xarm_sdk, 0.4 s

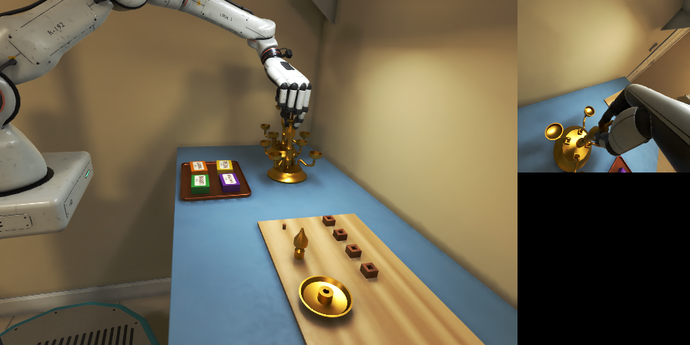R 769 149 186, 2 -5 -100, 38 -92 5, 3, tips 23 48 176, 23 81 178, 9 64 89, -14 61 80, -31 60 72. Base. Camera 393 -678 392, 29 87 -39, 95 -30 5
arm.set_servo_cartesian([768.5, 148.8, 185.7, 177.1, 0.1, 22.6])
arm.set_gripper_position(18)
arm.move_thumb(22.5, 48.4, 176.3)
arm.move_index(23.2, 81.1, 177.9)
arm.move_middle(9.4, 64.1, 89.1)
arm.move_ring(-14.2, 60.9, 79.6)
arm.move_little(-31.4, 59.7, 72.3)
base.move(0.0, 0.0, 0.0)

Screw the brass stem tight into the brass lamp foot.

arm.set_servo_cartesian([768.3, 148.1, 183.1, 177.1, 0.1, 22.6])
arm.set_gripper_position(0)
arm.move_thumb(24.5, 64.5, 171.7)
arm.move_index(25.6, 64.6, 172.2)
arm.move_middle(9.4, 64.1, 89.0)
arm.move_ring(-14.4, 61.3, 79.2)
arm.move_little(-30.9, 59.7, 72.4)
base.move(0.0, 0.1, 0.0)
